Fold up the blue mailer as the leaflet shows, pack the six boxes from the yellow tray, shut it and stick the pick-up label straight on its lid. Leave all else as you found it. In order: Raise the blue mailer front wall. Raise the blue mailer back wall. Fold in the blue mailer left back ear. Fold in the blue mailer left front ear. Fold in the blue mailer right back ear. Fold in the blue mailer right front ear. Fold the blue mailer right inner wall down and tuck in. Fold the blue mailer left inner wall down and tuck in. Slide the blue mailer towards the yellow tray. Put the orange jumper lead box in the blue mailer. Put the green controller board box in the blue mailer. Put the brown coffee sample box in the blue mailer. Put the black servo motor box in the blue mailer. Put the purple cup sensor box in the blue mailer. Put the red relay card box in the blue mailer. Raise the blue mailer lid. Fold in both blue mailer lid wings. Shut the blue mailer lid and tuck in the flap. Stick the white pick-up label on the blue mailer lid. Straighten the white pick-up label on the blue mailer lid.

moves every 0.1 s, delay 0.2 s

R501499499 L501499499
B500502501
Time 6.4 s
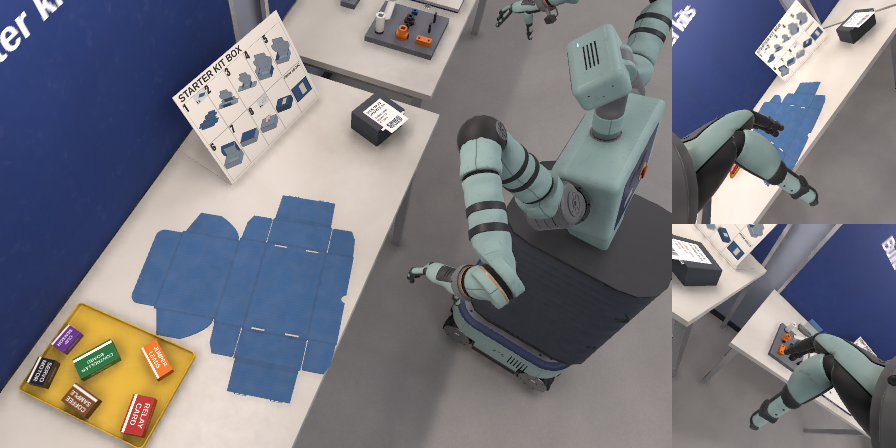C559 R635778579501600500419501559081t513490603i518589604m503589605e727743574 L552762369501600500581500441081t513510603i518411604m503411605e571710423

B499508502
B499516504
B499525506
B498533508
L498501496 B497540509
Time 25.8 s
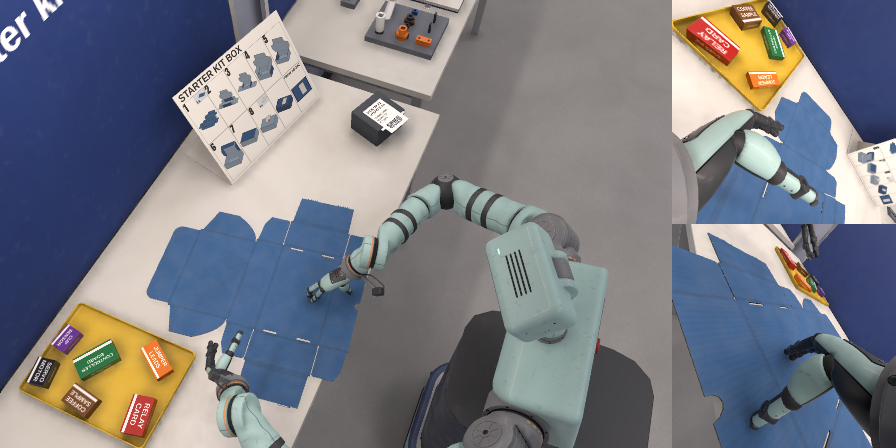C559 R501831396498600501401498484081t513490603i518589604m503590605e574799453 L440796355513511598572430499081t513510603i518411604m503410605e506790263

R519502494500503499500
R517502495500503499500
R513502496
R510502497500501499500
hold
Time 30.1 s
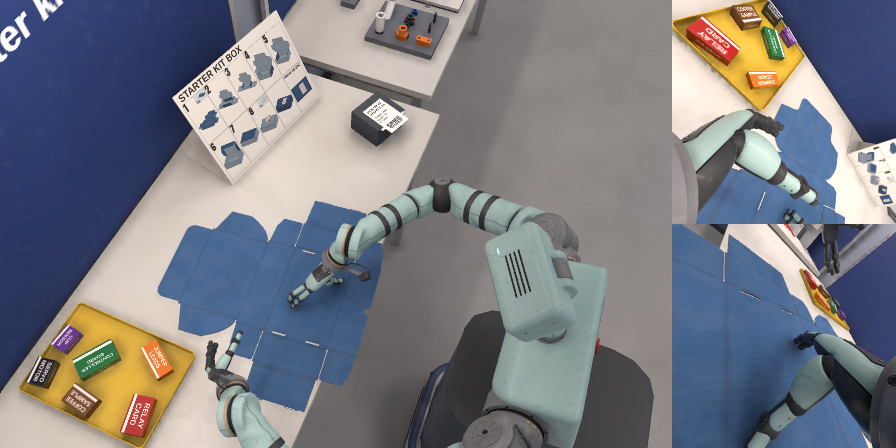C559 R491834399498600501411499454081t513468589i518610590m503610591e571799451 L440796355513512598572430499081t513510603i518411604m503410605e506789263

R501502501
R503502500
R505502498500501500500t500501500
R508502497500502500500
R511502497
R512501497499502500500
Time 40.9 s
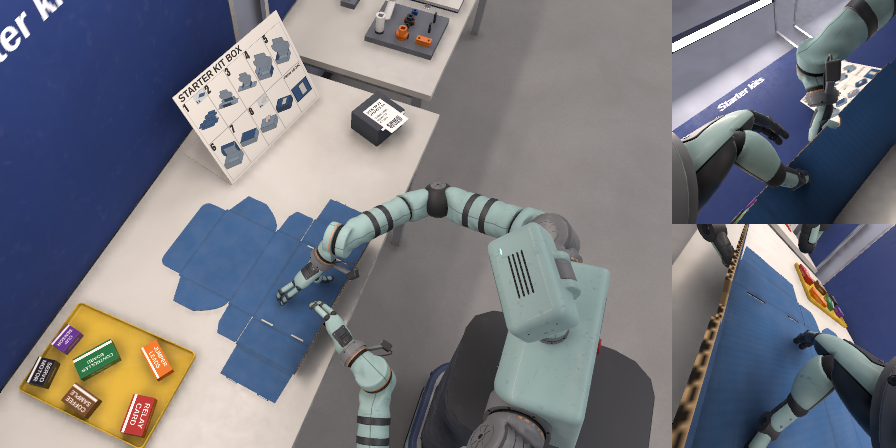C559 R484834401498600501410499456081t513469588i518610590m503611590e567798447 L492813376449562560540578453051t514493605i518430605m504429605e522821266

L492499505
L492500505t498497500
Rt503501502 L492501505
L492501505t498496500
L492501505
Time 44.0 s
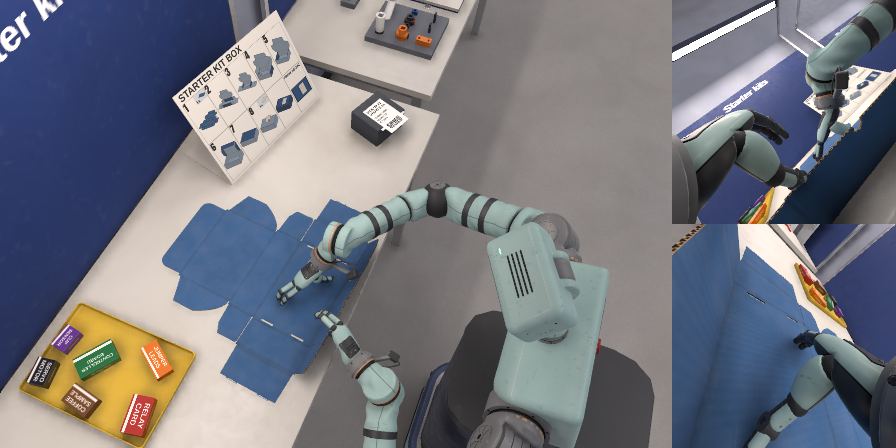C559 R484834401498600501410499456081t513469589i518610590m503611591e567798447 L496810368449562560539579453050t512491605i518430605m504429605e524818259

R497493505500502500500t501501501
R494491509500504500500 Lt500501500
R490493512500506500500t499500500m500502499
R488497515500507500500t499499499m500504498 L502499500
R487498516500506500500t499499499i499500500
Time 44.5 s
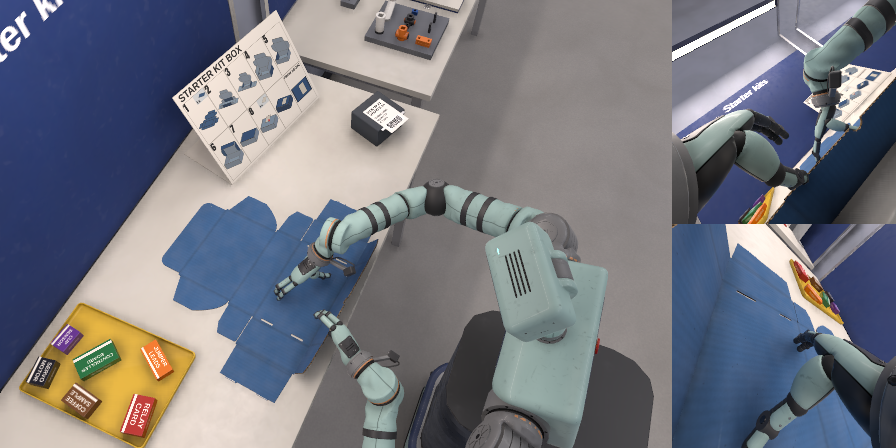C559 R481832404499600501409500459081t514470590i518610590m503606593e566797447 L495810368449562560540579453050t513492605i518430605m504429605e523818259

R486499516500506501500m500502498
R488501515500506501500m500501499
R491502512500505500500
R495503507500503500500
R500505502
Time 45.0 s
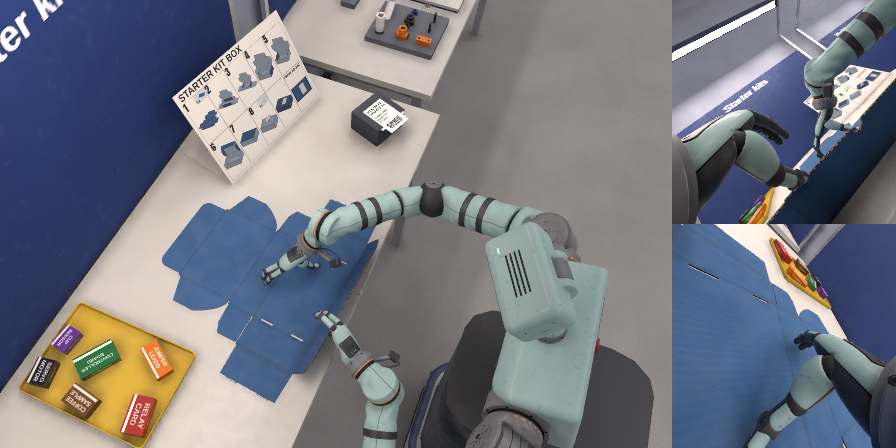C559 R474832412499600501405500470081t513469589i517610590m503610591e564795445 L496810368449562560540579453050t513492605i518430605m504429605e524818259

R502506500 L500502501
R502505500 L498504502
R501505500 L494504504t500500499
L489504507
Rm501499501 L486503508t500503500e493497506
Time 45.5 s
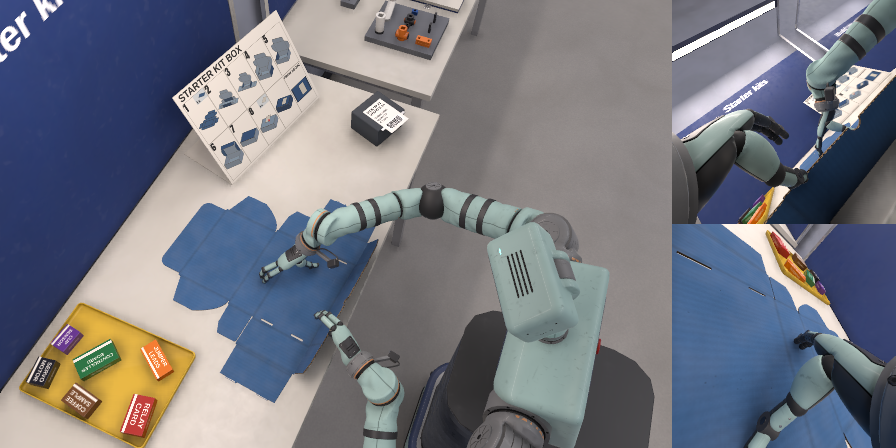C559 R473834413499600501404499472081t512469589i517610590m503612590e563796444 L495810368449562560539579453048t513490605i518430605m504429605e524818259

L486499508501500500500
L486498507
L486499506
R501504500500500500500m500498502 L486500507
Rt500501501 L486501508
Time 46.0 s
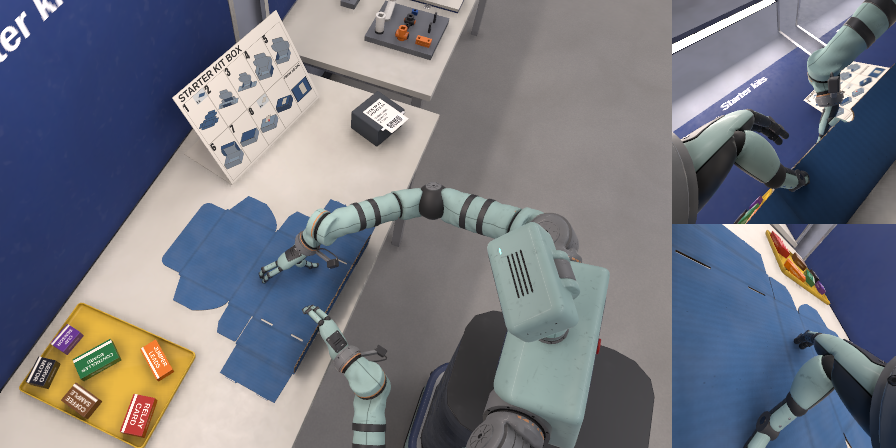C559 R473834413499600501404499472081t513468588i517610590m504611590e563796444 L488811372449561560540579453051t513493604i518430605m504429605e521817262

L487502508t498499500
L487503508
L487505508e495498508
L488506507
Rm501497502 L489508507t499497500
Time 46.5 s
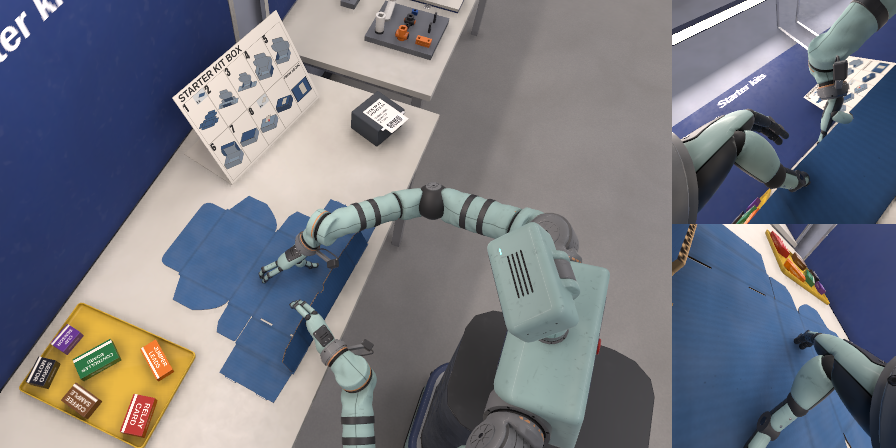C559 R473834413499600501404499472081t513469588i517610590m503612590e563796444 L481813376449562560540579453052t513494604i518430605m504429605e519817266

L490509507
Rm501497503 L491510506t499496500
Rm501496503 L492511505
L494510503
Rm502496503 L496508503t500505501
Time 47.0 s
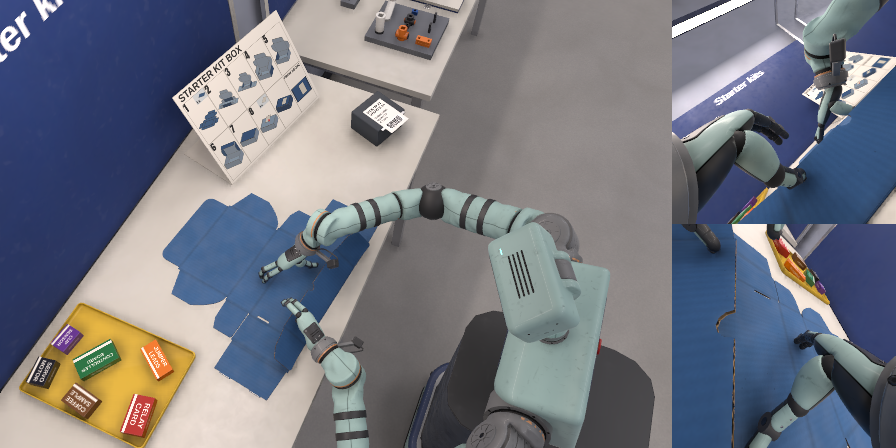C559 R473834413499600501404499472081t512469589i517610590m503612590e563795444 L476817379449562560540579453045t512487604i518430605m504429605e518817269

Rm502495503 L496506503t500509501
Rt503500501 Lt501511501
Rm503495503 Lt501513501
Lt501515501
Rm503494502 L497503503t501516501
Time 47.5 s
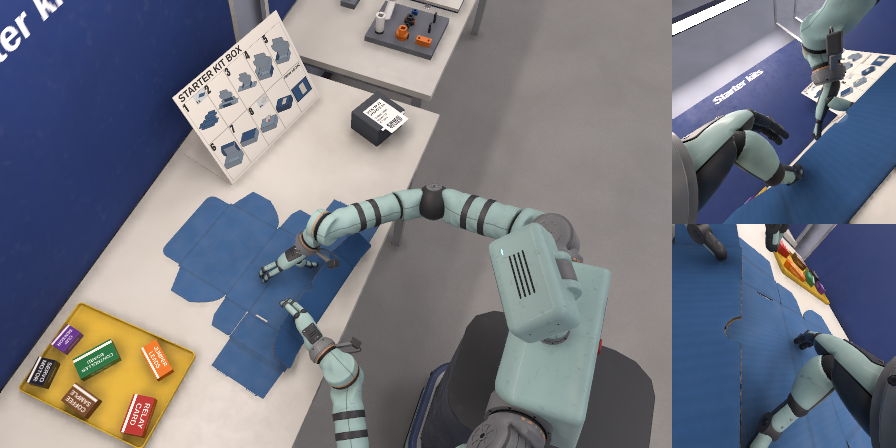C559 R473834413499600501404499472081t511469589i517610590m502612591e563795444 L475819380449562560540579453042t512483603i518430605m504429605e518818270

Rt504500500 L496499503t501518501
L497494502t502519500
Rm502495503 L503489499t501518500
L510486494t501516499
Rt503501501 L517486490t500510499
L521488487t499503499e503496487
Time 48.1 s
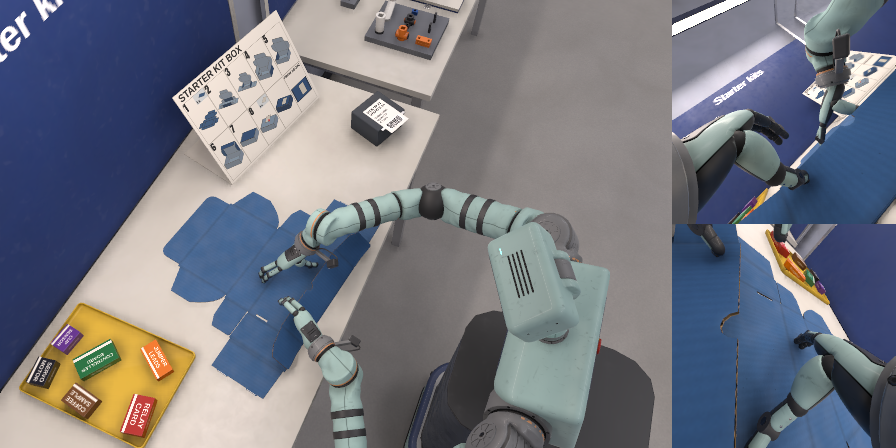C559 R473834414499600501404499472081t513469589i517610590m505611590e563795444 L475816380449562560540578453053t514495605i518430605m504429605e517816270

L522492486t499499500
Rm500495504 L523495486t499495500
L522495486t499491500
L519493486t499490500
Rm500495503 L513489487
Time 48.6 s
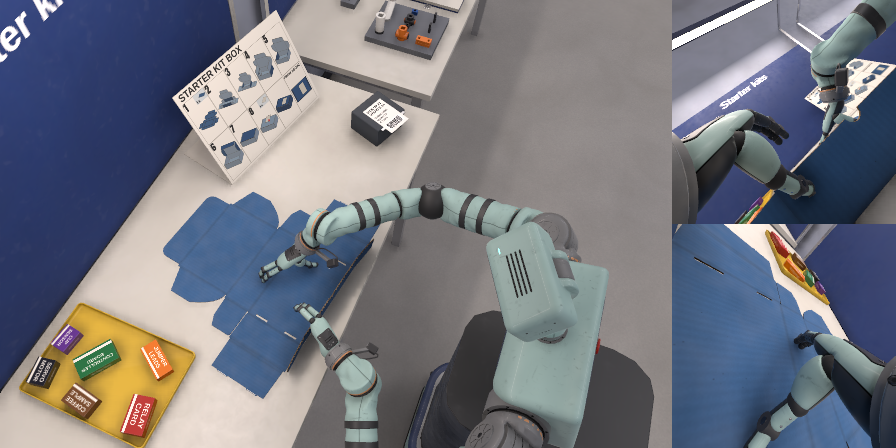C559 R473834414498600501404499472081t513469589i517610590m505611590e563796444 L485811373449561560540579453061t513503604i518430605m504429605e519815262

L507485489t500495500
Rm500495503 L504486492e495488492
L503490495
L501494498
L501497500
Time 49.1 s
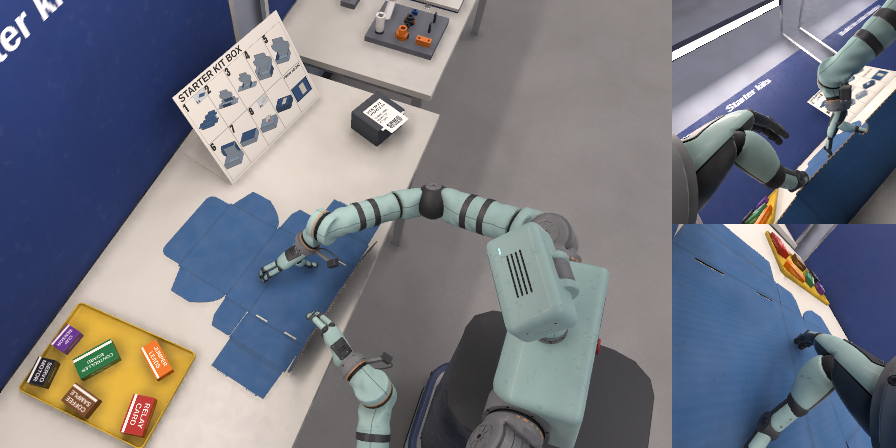C559 R473834414498600501404499472081t513469589i517610590m504611591e563796444 L491805366449561560540579453051t513493604i518430605m504429605e521812256

Rm500496503
hold
hold
Rm499495502 L500499500
hold
hold
hold
Rm500496503
Rt504501502
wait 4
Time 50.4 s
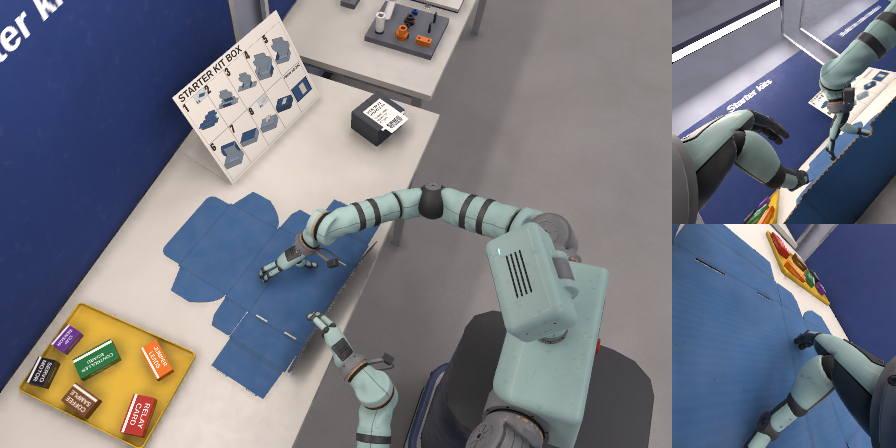C559 R473834414499600501404499472081t513469589i517610590m504611591e563796444 L491804365449561560540579453050t513492604i518430605m504429605e520811255

hold
hold
Rt503501501
hold
hold
Rt503500500m499496503
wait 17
Rm500496502
hold
hold
hold
hold
hold
Rt503501501m500496503
hold
hold
hold
hold
hold
hold
hold
hold
Rm499496503
R502503500 L500499500500500499500t500502500i500497500m500498500
R503499499 L495498499501501497500t500508500i500492500m500492500
R505494498 L490496497502501494500t500514500i500487500m500487500
R508490494500496500500 L486495494504502490500t500516499i500484499m500484500
R512488490500492500500t499500500m500500499 L483495493505502488500t500512499m500488500
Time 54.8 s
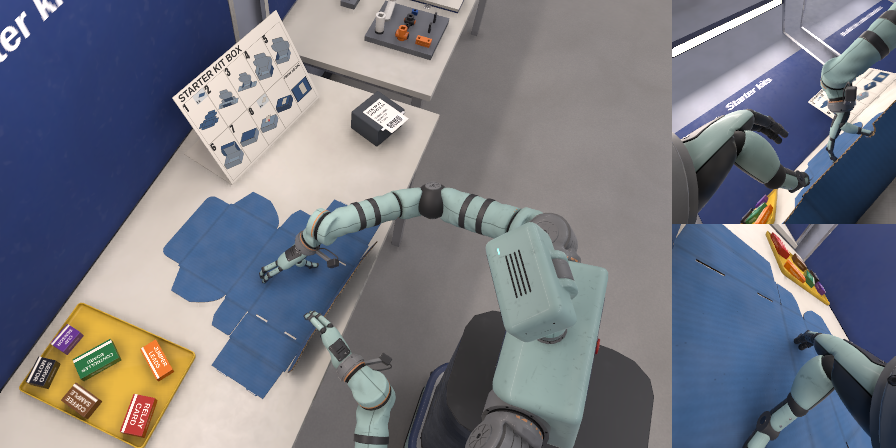C559 R473834413499600501404499472081t514469589i517610590m503609592e563796444 L490804365452562561542578454059t513496604i518425606m504425605e520810255

R516491487500488500500t498499500m501503498 L481494492506502486500
R517496485500485500500 L479494492506503485500
R517498483499484500500t498499499m501503498 L478494493506503486500
R517498483499484500500t499500499 L478494493506503486500
R516498483500484500500 L479495493506503485500
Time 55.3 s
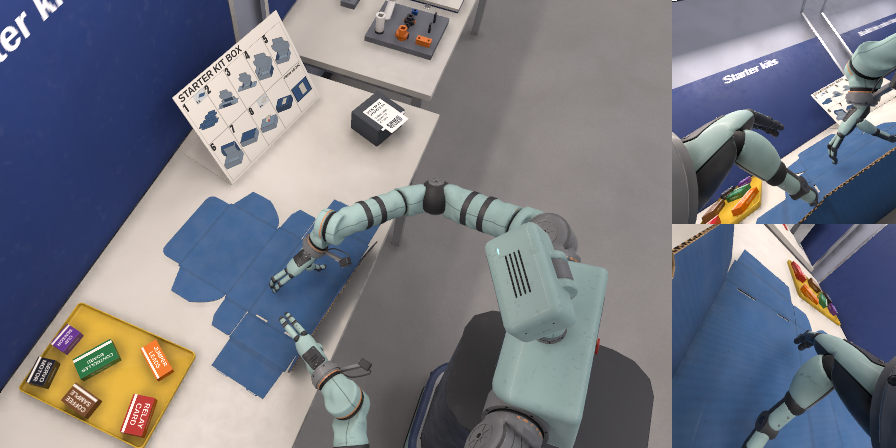C559 R480830407498600501412499453081t514469590i517610590m503610592e566795447 L479801361472566570559569459081t513511603i518411604m503411605e518801250

R515499483500484499500 L479495492506502485500
R514501483500484499500 L480497493506502485500
R513503484500484500500 L482501496506503486500
R513504485499485500500 L483504497506503486500
R514504485499487499500 L483506496506503485500
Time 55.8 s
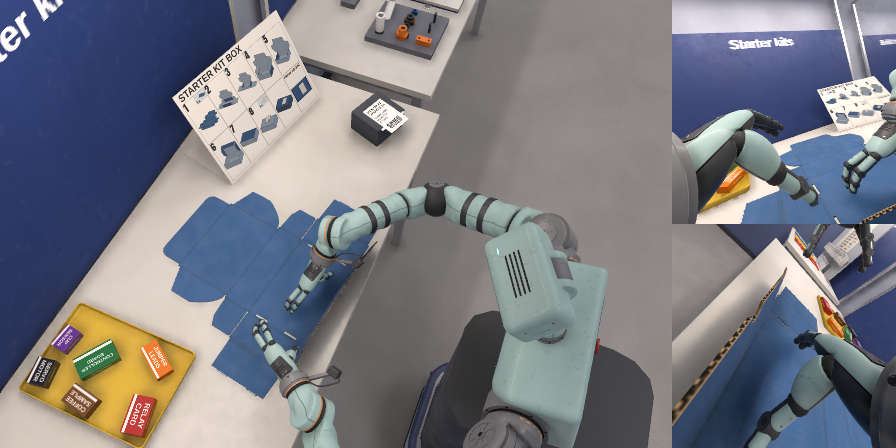C559 R487831398498600501431499428081t513469589i517610590m504611590e566797447 L468799358494562578575554462081t513510603i518411604m503410605e516789247

R518502486500492499500 L483507496506503485500
R523500488500496500500 L482506496506502486500
R526500490500496500500 L482505495506502486500
R527500492500495500500 L482505495505502485500
R527500492499495499500i501500500 L483506496505502485500
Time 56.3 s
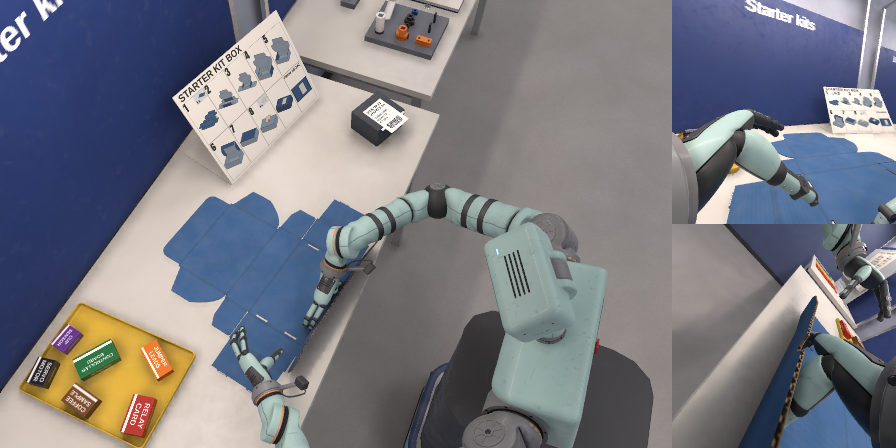C559 R497833390498600500444499417081t513469589i517610590m504611590e568800447 L458803356515550585586536463081t513510603i518411604m503410605e510773251

R528499492499495499500 L484507496505503486500
R527499492500495500500 L483507496505503486500
R527499492500495500500 L483507496505503485500
R525499492500496499500 L485506497505502486500
R522499492 L487505498505502489500
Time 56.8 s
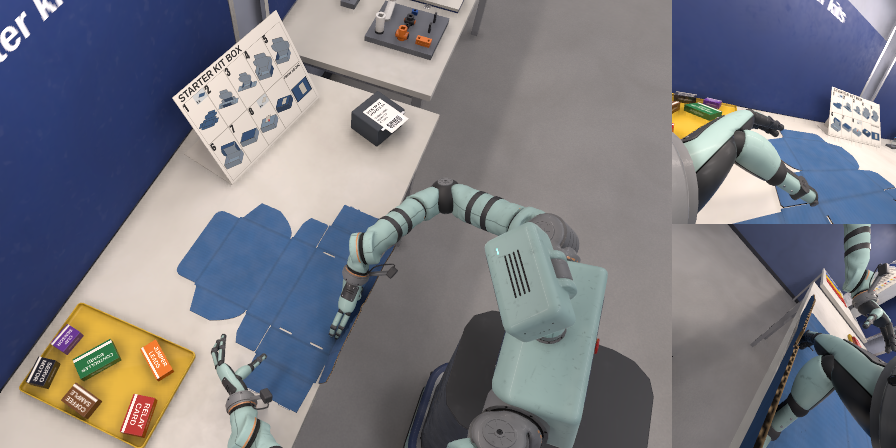C559 R511833385497600500452499412081t512469589i517610589m504611590e574802452 L447806354533534588591514461081t513510603i518411604m503410605e504763262

R516499494 L491504498503501492500
R510499496 L495502499502500494500
R506499498 L498499500501500497500
hold
hold
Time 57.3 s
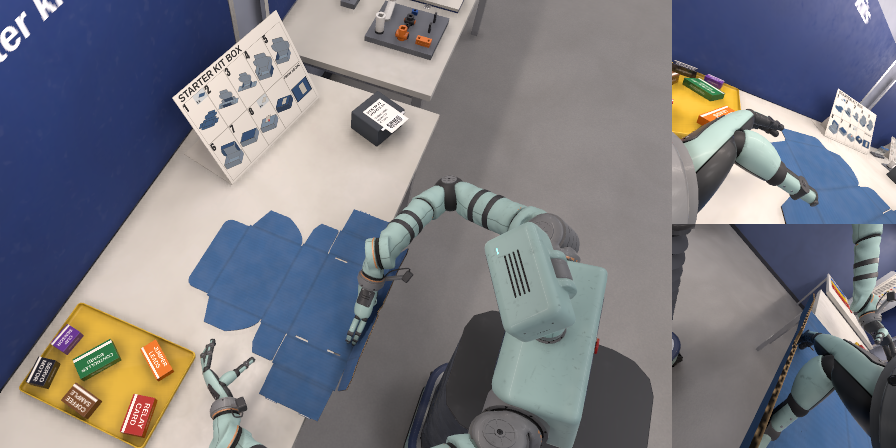C559 R519833382498600500454499411081t512469589i518610589m504611590e577803454 L442808352540522589591501458081t513510603i518411604m503410605e501766271

hold
R499499501500503500500
R497499502500506500500i501500501
R495498503500509500500
R493498504500511501500
R492498504500513501500i499500500
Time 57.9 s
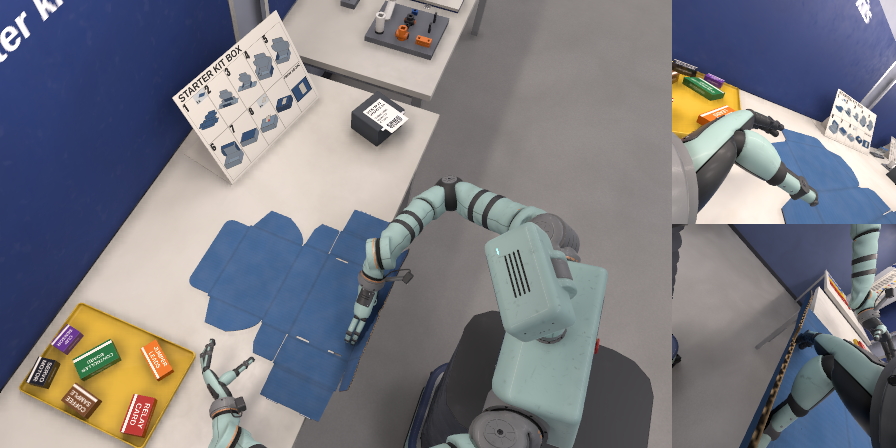C559 R519833382499600500450500413081t512469589i518610590m504611590e577803454 L441809353540522589591501458081t513510603i518411604m503410605e501767271

R493499504500514500500
R494499505500514500500
R494499506500513500500
R495499507500513500500
R495499507500514501500
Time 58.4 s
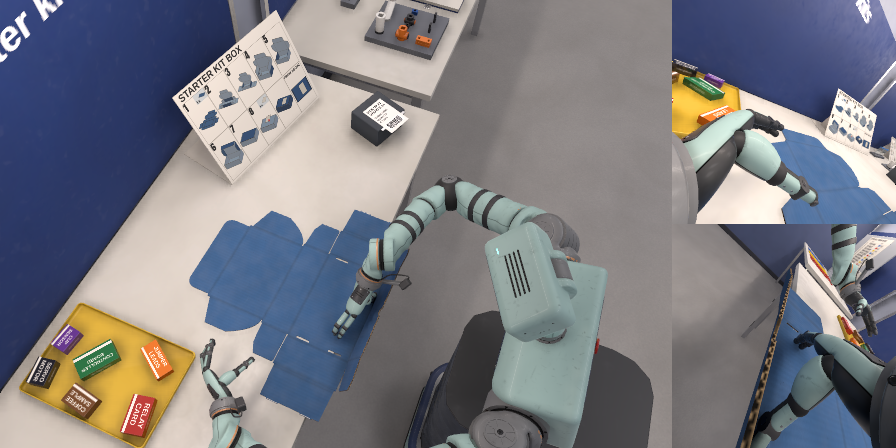C559 R515833384499600500431499428081t513469589i517610590m504611590e577802455 L441809353540522589591501458081t513510603i518411604m503410605e501767271

R496500507501514501500
R497502506501512502500
R499501503503507507500
R501500500505502511500e507513497
R502500499505500513500
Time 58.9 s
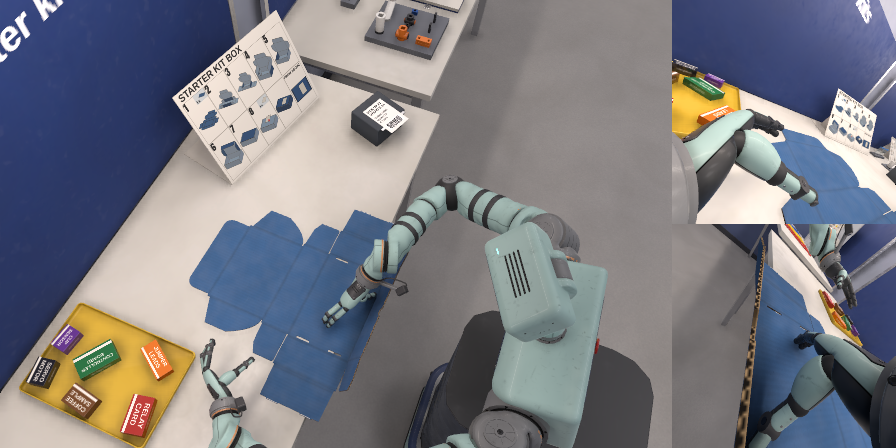C559 R512834387498600501415499448081t513469589i517610590m504611590e578803455 L441809353540522589591501458081t513510603i518411604m503410605e501767271

R503500499505500513500
R503500500506500513500
R502500500506499513500t501500501
R502500499505499513500
R503500499504500511500
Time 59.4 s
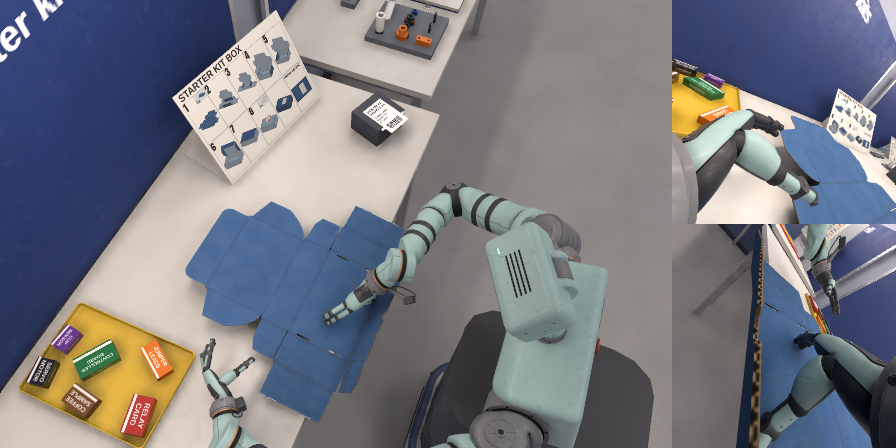C559 R511834388476596512415485449081t512469588i517610590m504611590e582809454 L442809353540522589591501458081t513510603i518411604m503410605e501767271

R502500500503500509500
R501500500502499506500
R501500500501499503500
hold
R501500500500500501500t500501501
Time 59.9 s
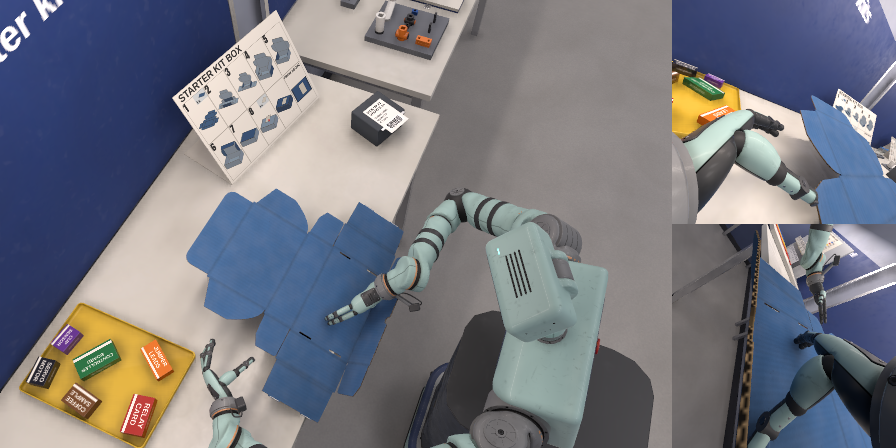C559 R511834388460590519419475447081t513468589i517610590m504611590e586814453 L442808353540522589591501458081t513510603i518411604m503410605e501767271

hold
hold
L498503504500502500500
L495507509499504501500
L493511514498506501500
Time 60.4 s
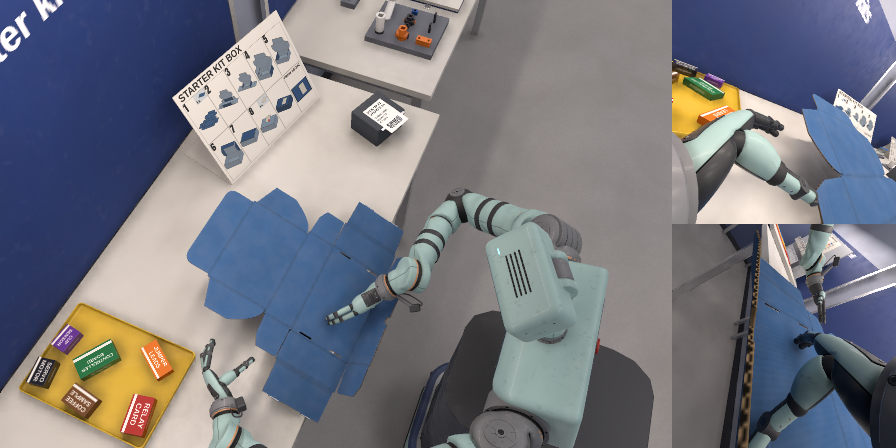C559 R512834388459589519419475447081t513469589i517610590m504611590e586815453 L442808353540522589591501458081t513510603i518411604m503410605e500767271

L491514516498508501500
L493513517498508502500
Rt501500500 L494512516498506502500
L499510517498505501500
L509505522
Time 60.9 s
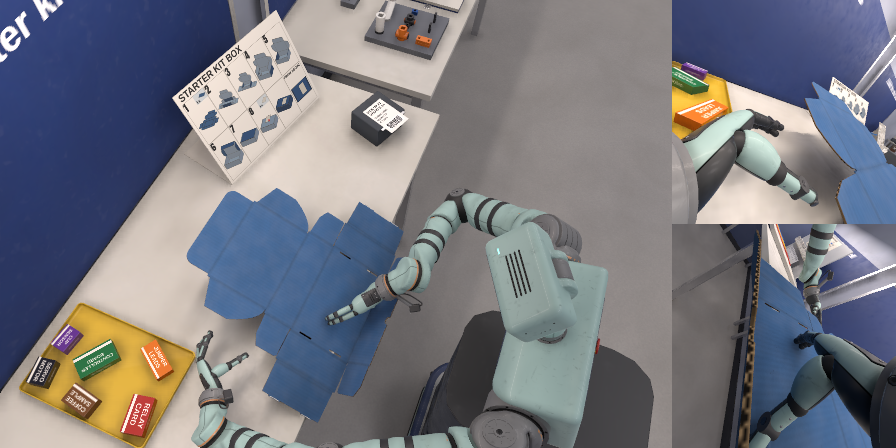C559 R511834388459589519419475447081t513469589i517610590m504611590e586815452 L438815358550525583586501448081t513510603i518411604m503410605e498777289

L517502525
R501500500m499499501 L519500523
R501500500 L518500523
L516499524
L515499523
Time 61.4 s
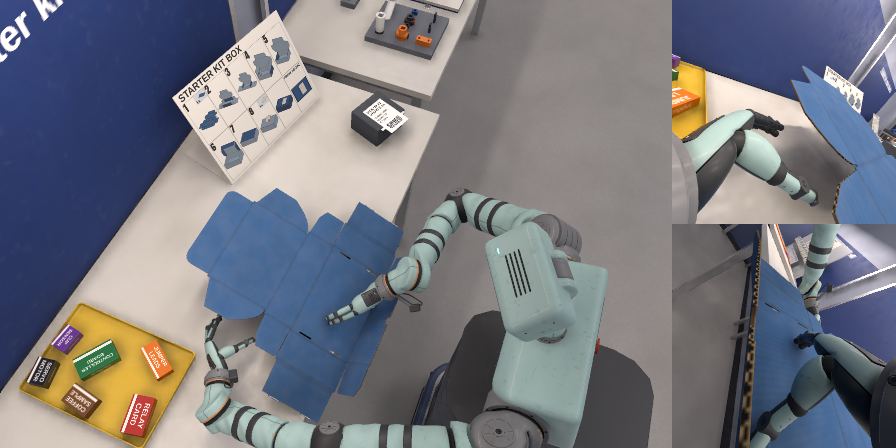C559 R512834388459589519419475447081t513469589i517610590m504611590e586815453 L441820371555527579582501443081t513510603i518411604m503410605e498781296

L514498521
L513498518
L510498513
L506498508
hold
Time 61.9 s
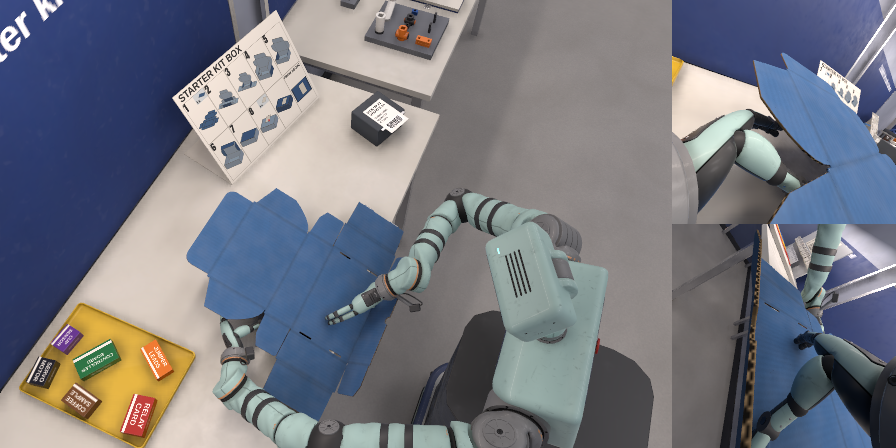C559 R512834388459589519419475447081t513469589i517610590m503611591e586815453 L449820383554527579582501443081t513510603i518411604m503410605e498778297

L502498501
L502498500
hold
R501500500499499499500
R500500500498499497500
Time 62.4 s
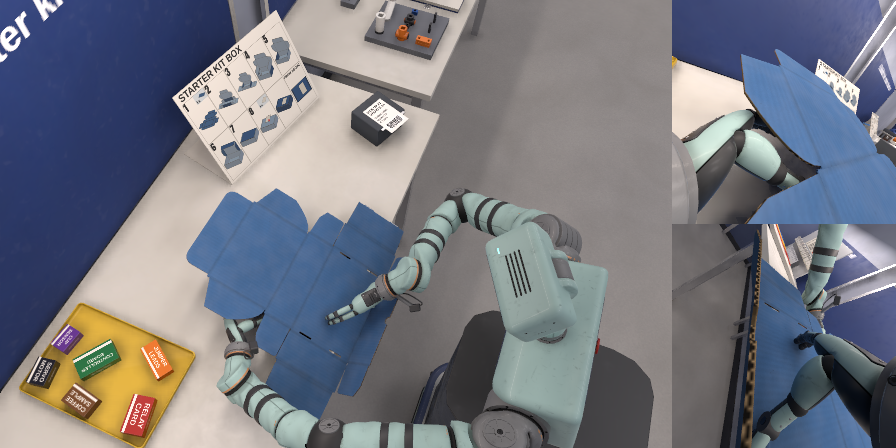C559 R512834388459589519419475447081t513469589i517610590m503611591e586815453 L450820385554527579582501443081t513510603i518411604m503410605e498778298

R499500500497500494500
R499500500496500491500m501500500
R499500500495500489500
R499500500494500488500 L502499500
R499501501494500487500 L502499500
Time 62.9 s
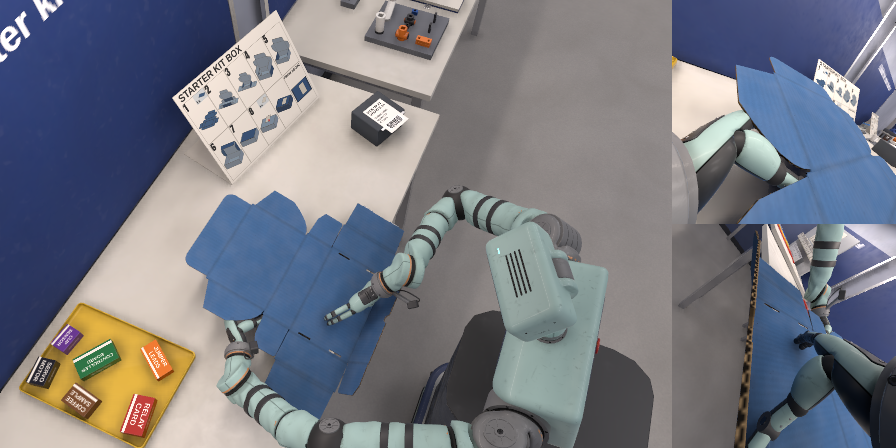C559 R512834388470594514417481448081t513469589i517610590m503611590e584812453 L450820385554527579582501443081t512510603i518411604m503410605e498778298

R499501501495499486500 L502499501t502501500
R499502501496499486500t499500500 L502499501t504502500
R498503501496500488500m500497504 L502500500
R498505500497500489500m500496505 Lt506502500
R499507500500500491500m499495505 Lt506503499
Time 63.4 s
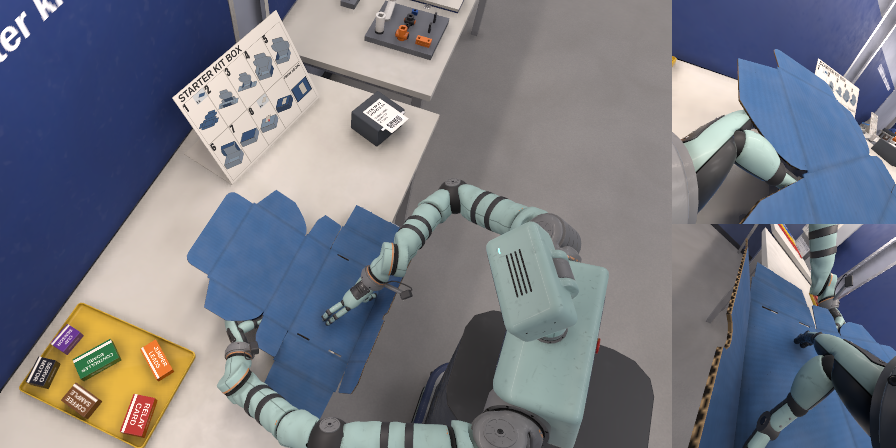C559 R512833388489599503414492449081t513469589i517610590m504613588e580806454 L450821385555527579582501443081t509509603i518411604m503410605e498779298

R500509500501500493500 L502497500500500499500t507504499
R500510499m498495506 L503495499t508503500
R500510499m498494506 L505494499499501499500t510502500
Rm499493507 L508492498499502499500t511502500
Ri501500500 L509492497500502499500t512503500
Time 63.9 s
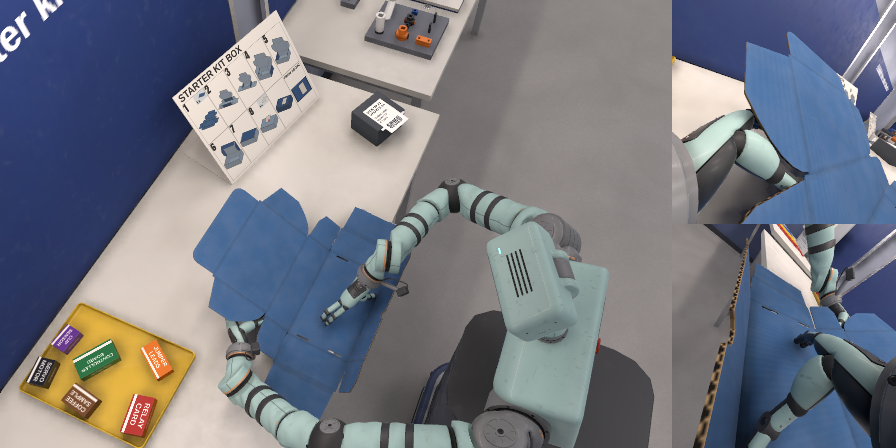C559 R511834388495600499414495449081t512469589i517610590m504613588e579805454 L451821385555527579582502443081t508510603i518411604m503410605e498779298

Rm499492507 L511492497500503499500t513505499
L512493497500503499500t513505499
Rm499492507 L512494496500503499500t513507498
R501507500502500495500t501500500m499491506 L512494495500503498500
L511496496500503499500t508508497
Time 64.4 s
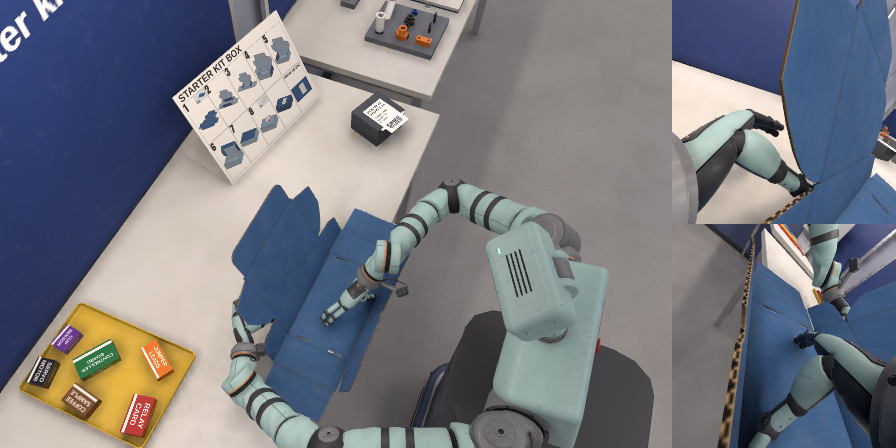C559 R511834387495600500414496449081t512469589i518610590m503613590e579805454 L456818384559526576579502439081t513507604i518411604m503410605e497775294

L510497497t505509497
R501506500 L508498497499502499500t502509497
Rm499490506 Lt501508497
Rm499490505 L503499499t499508497
hold
